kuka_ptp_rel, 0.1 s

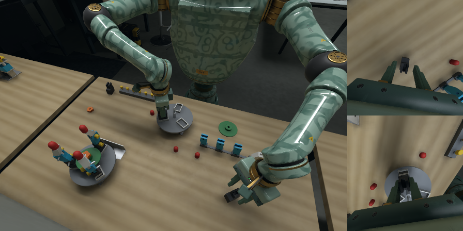R joints 96 26 -107 102 -119 87 -70, 440 -95 95, 0 0 -100, -86 -51 1, 23. L joints 87 28 -98 51 119 -73 -8, 645 243 73, 17 -19 -97, -75 -67 0, 44. Torso joints 366. Base. Camera 825 109 615, -58 -23 -79, -35 94 -2

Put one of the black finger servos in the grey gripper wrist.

R: GRIP(0.0)
L: PTP_REL {A1 -0.32, A2 -0.27, A3 0.10, A4 -0.52, A5 -0.09, A6 0.18, A7 -0.33}
